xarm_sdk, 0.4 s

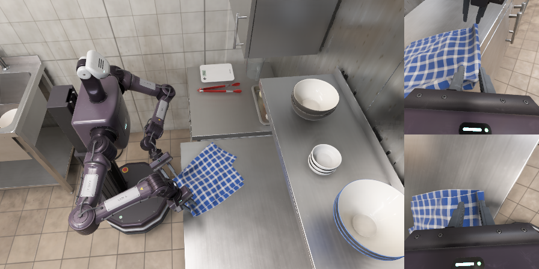R 434 -409 907, 50 -10 -86, -79 -46 -41, 28. L 346 -244 904, 51 -66 -55, -86 -41 -31, 28. Camera 463 -913 2172, 3 59 -81, 100 -8 -2
right.set_servo_cartesian([434.3, -408.9, 906.6, -154.5, -18.2, -68.3])
right.set_gripper_position(219)
left.set_servo_cartesian([345.6, -243.9, 903.7, -150.8, -50.9, -87.7])
left.set_gripper_position(218)

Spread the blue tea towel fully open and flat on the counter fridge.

right.set_servo_cartesian([460.7, -397.2, 934.3, -160.4, -11.5, -63.2])
right.set_gripper_position(242)
left.set_servo_cartesian([380.0, -237.9, 929.7, -154.1, -51.0, -83.6])
left.set_gripper_position(241)
